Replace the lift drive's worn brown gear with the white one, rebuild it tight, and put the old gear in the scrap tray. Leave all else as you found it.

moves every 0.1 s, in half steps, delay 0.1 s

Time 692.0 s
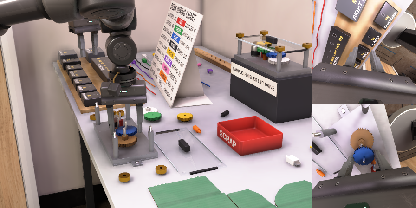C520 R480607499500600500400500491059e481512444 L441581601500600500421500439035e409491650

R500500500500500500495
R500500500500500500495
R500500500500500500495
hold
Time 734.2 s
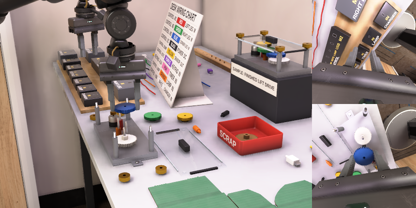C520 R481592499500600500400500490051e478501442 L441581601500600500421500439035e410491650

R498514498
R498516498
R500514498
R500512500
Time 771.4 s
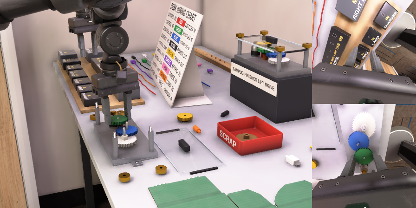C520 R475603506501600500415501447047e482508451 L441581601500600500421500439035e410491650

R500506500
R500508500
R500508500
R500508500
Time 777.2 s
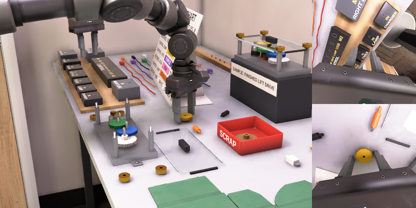C520 R519614537501600500436500423052e481521494 L441581601500600500421500439035e410490650

hold
R500498498502500500494
hold
R500500500500500500494
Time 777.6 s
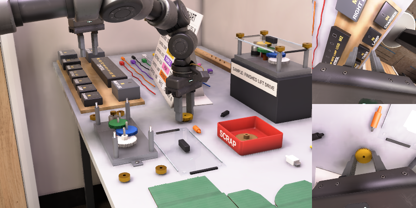C520 R519614537501600500436500423042e481521493 L441581601500600500421500439035e410490650

R500500502
R500500500500500500494
hold
hold
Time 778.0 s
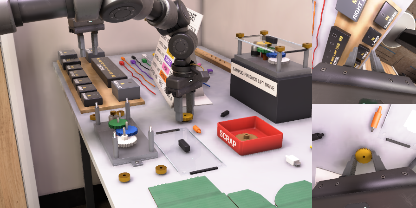C520 R519614537501600500436500423041e481521493 L441581601500600500421500439035e410490650

hold
hold
hold
R498486500
R498470500
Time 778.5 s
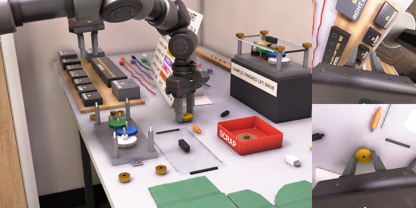C520 R519614537501600500436501423041e481521493 L441581601500600500421500439035e410490650

R496450500500502500500
R492442501500504502500
R490434497500508500500
R485436491498512500500
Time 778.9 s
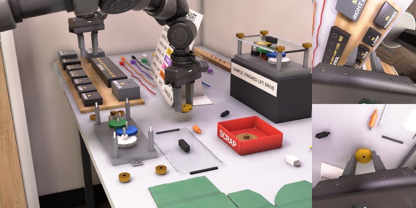C520 R519605537501600501435501424041e480514492 L441581601500600500421500439035e410490650

R481438487500514500500
R477448488500514502500
R464468481500518502500
R448488474500524502500
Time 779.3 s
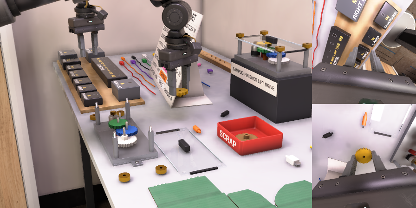C520 R515593535501600501428501430041e480506486 L441581601500600500421500439035e410490650

R442496470500528500500e504482446
R440496471500528500500e500478452
R438496471500528500500
R440498471500528502500
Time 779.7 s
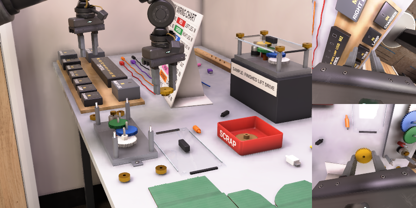C520 R504591529501600500416501445041e481502476 L441581601500600500421500439035e410491650

R442500470500528502500
R442498470500528502500e497486466
R440498471500528500500e492476473
R438496473500528500500e492480473
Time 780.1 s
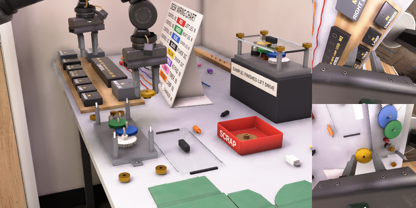C520 R490591523501600500406501465041e480499465 L441581601500600500421500439035e410490650

R438500473500526502500
R442502474500524502500
R452508478
R465512483
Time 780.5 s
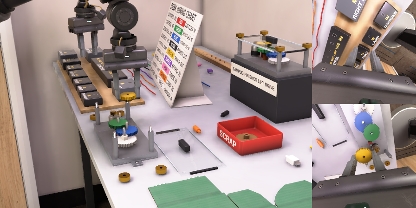C520 R479591518501600501402501481041e480498461 L441581601500600500421500439035e410491650

R481508489
R494504496
hold
hold
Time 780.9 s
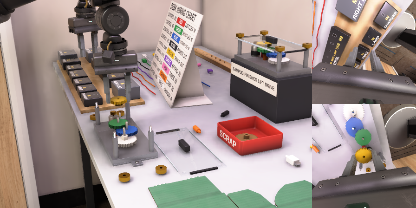C520 R474592515501600500402501483041e480499459 L441581601500600500421500439035e410491650

hold
R500502500
R502506500500502500500
R502510500
R500514500
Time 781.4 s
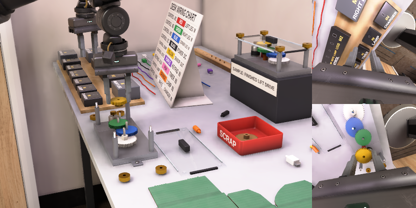C520 R475593515501600500401501483041e480500459 L441581601500600500421500439035e410491650

R500516500
R500516500
R500512500
R498508500
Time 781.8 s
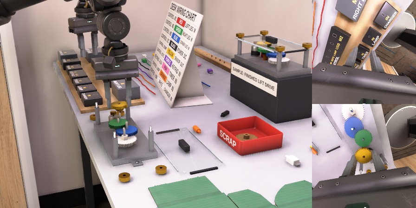C520 R475596515500600500401501484041e481502460 L441581601500600500421500439035e410491650

hold
R500502500
hold
R500500500
hold
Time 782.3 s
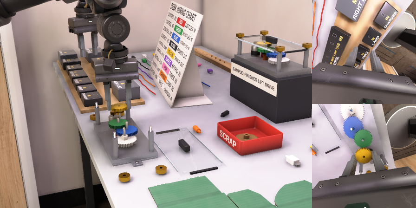C520 R475597515501600500401501483041e481503460 L441581601500600500421500439035e410491650

hold
hold
R500498498
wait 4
R500502500
R500506500
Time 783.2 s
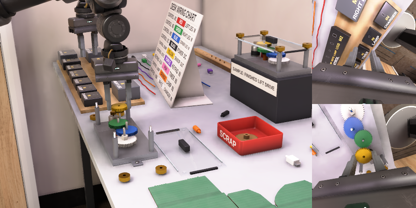C520 R475597515501600500401501484041e481503460 L441581601500600500421500439035e410491650

R500508500
R500506500
R500506500
R500506500
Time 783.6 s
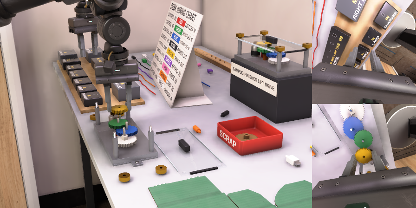C520 R475599515501600500401501484041e482504460 L441581601500600500421500439035e410491650

R500506500
R500506500
R500506500
R500506498
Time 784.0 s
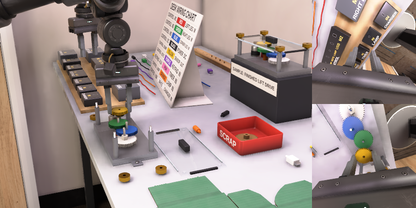C520 R475600515500600500401501484041e482505460 L441581601500600500421500439035e410491650

R500508498
R500508500
R500508500
R498506500
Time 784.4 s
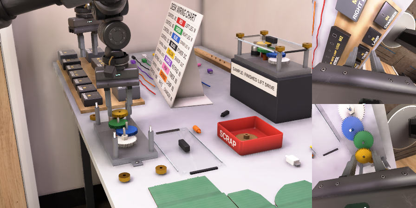C520 R475602515500600500401501484041e482506461 L441581601500600500421500439035e410491650

R498506500
R500506500
R502508500
R502508500
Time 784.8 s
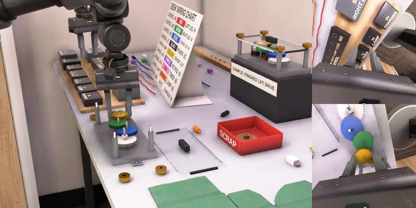C520 R475603515501600500401501483041e482507461 L441581601500600500421500439035e410491650

R500508500
R500512500
R502500500
hold
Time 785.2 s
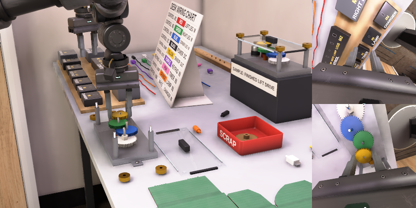C520 R475603515501600500401501484041e483508461 L441581601500600500421500439035e410491650

hold
hold
hold
hold
